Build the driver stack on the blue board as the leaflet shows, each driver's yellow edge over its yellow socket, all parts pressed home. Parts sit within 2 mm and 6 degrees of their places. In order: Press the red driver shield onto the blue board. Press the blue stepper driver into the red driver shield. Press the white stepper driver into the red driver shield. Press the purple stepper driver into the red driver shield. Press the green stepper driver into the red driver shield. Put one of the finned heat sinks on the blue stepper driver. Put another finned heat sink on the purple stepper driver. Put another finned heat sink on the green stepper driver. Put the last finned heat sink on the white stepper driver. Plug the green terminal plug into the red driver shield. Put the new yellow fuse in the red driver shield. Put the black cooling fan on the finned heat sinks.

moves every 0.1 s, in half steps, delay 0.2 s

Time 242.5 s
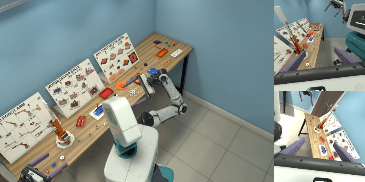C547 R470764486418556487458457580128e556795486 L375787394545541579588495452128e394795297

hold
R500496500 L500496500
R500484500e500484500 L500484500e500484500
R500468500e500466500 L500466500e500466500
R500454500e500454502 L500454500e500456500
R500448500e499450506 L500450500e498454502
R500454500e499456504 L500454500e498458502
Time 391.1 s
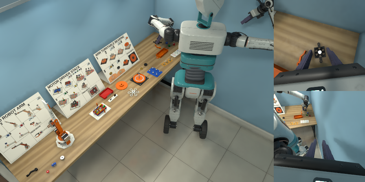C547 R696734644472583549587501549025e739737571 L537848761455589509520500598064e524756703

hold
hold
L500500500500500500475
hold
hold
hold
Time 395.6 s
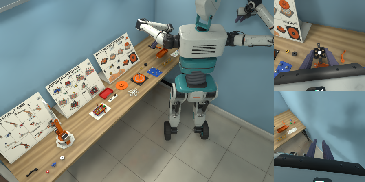C547 R684734651495583556600501507025e729721569 L516826700444582511520500598049e491743652

B471498575
B472497572
B474498567
B476499561
B480499552
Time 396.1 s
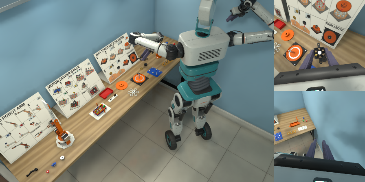C547 R667734655478583552593501537025e734721588 L492826650443582494490500599049e482743602

B484499542
L502500502 B488499530
B492500518
R502500500 L502500502 B497500507
hold
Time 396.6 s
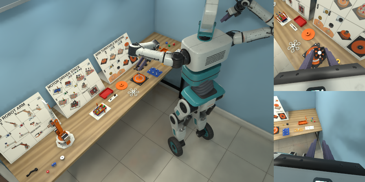C547 R659734654471583549587501550025e734721598 L486826625445582486476500597049e483743576

hold
L500500502
R500500498
hold
hold
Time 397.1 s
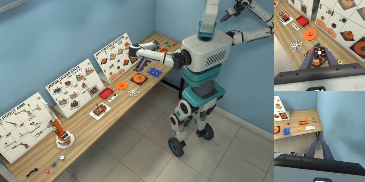C547 R658734654471583549586501550025e735721598 L486826625445582486475500597049e484743577

L498500498
L492498489500502500500
L481496477500506500500
L459492453500514498500
L439488429501522496500
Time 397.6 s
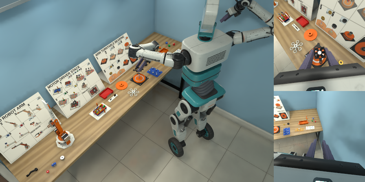C547 R659734654471583548586501550025e735721598 L484825622445582487477500597049e482743573

L427486415501524496500
L423486411500524498500
L426488409500526498500
L426492409500526498500
L422494406498526498500
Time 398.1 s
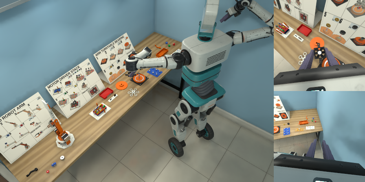C547 R658734654471583548586501550025e735721598 L465822600446584500500500600049e481744530

L418494406498528498500e582544357
L420496406498528498500e588546381
L424500407498526498500e584538406
L424500409498526498500e569522434
L424500409498528498500e556512452
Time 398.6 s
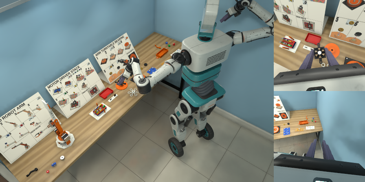C547 R659734654471583548586501550025e735721598 L444821575451586513525500597049e502756494

L423502411498528498500e537506472
L423506411498528498500e521504485
L425510411498526498500e507502495
L427510411498526500500e495502503
L435516416496524499500e486506512
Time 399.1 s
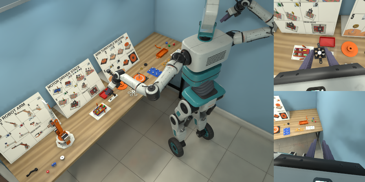C547 R658734654471582548586501550025e735721598 L424822550459588525549498587049e511757487

L445520428496520499500e479508519
L460524449498516500500
L475526470498510502500
L488524484498504502500
L497520493498502500500
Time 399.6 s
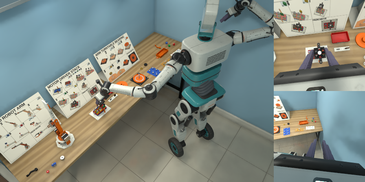C547 R658734654471582549586501550025e735721598 L411828533464588530563499578049e506759491

L498514498
L500510502
L500508502
L500504502
hold
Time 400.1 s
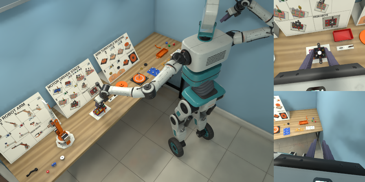C547 R658734654471583548586501550025e735721598 L410832532464589530563500577049e505759492

hold
L502504500
L502506502
L500506502
L500504502
L500506502
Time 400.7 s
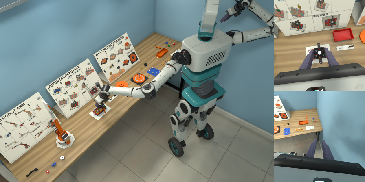C547 R658734654471583548586501550025e735721598 L410833533464589530563500577049e505759492

L500508502
L500510500
L502512500
L500512502
L500508500
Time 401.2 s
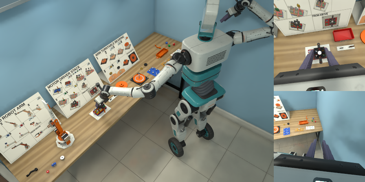C547 R659734654471582549586501550025e735721598 L410835533464589530563499577049e505760493

L500510502
L500512502
L500514502
hold
hold
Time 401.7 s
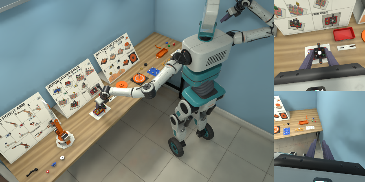C547 R659734654471582548586501550025e735721598 L410836533464588530563500577049e505760493

L500508500
L500504500
L500502500
hold
hold
L500504502500500500514
L500504502500500500509
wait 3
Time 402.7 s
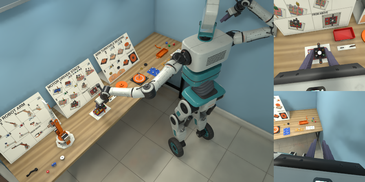C547 R659734654471582549586501550025e735721598 L410836533464588530563500577049e505759493

hold
hold
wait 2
L500484500e505504497
L502466498
L516448486
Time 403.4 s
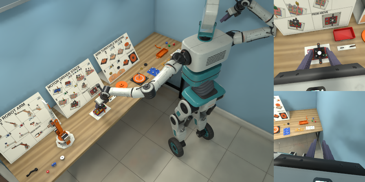C547 R658734654471583549586501550025e735721598 L410836533464589530563500577058e505760493

L535438469
L556438452e564500454
L572446441e575504451
L577456436e580500454
L577464436e579502462
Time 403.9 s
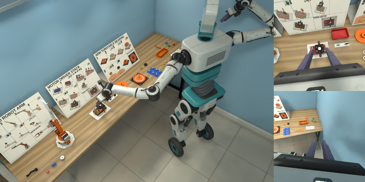C547 R658734654471583548586501550025e735721598 L419821525464588529563500578058e519759483

L563474447
L547484463
L528492480
L514498490
L505500497
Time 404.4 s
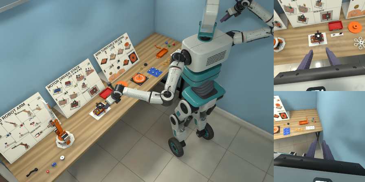C547 R659734654471583549587501550025e735721598 L436813512464588529563500578058e534759476

hold
hold
hold
hold
hold
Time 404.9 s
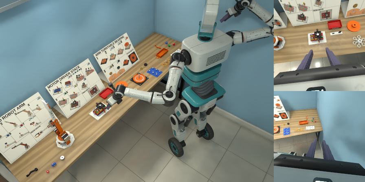C547 R659734654471583548586501550025e735721598 L437813511464588530563500577058e535759476

hold
hold
hold
hold
hold
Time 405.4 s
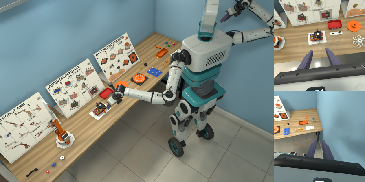C547 R658734654471583549586501550025e735721598 L437813511464588530563500577058e535759476

done
